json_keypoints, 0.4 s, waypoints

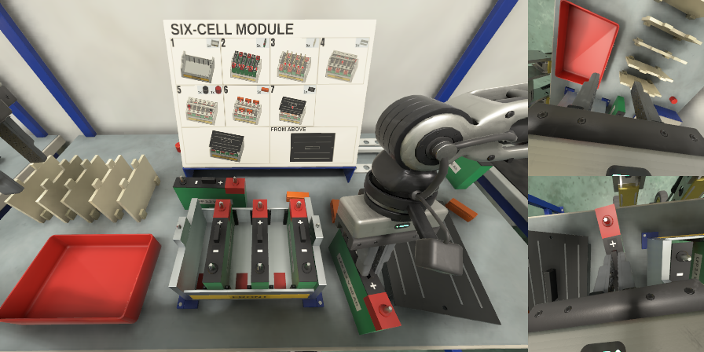R 227 -158 107, -28 -4 -96, -15 99 0, 8. L 320 342 217, 0 0 -100, 99 15 0, 50. Base. Head 0 49. Camera 118 0 432, 66 0 -75, 0 -100 0
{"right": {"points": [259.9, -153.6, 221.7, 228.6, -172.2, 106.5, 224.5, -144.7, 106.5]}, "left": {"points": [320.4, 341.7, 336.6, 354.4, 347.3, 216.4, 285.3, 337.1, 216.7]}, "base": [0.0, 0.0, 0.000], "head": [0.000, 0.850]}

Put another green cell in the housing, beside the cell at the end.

{"right": {"points": [269.0, -136.1, 341.4, 236.6, -149.6, 226.2, 234.4, -129.7, 226.3]}, "left": {"points": [320.2, 341.8, 336.9, 354.2, 347.4, 216.8, 285.2, 337.2, 217.0]}}
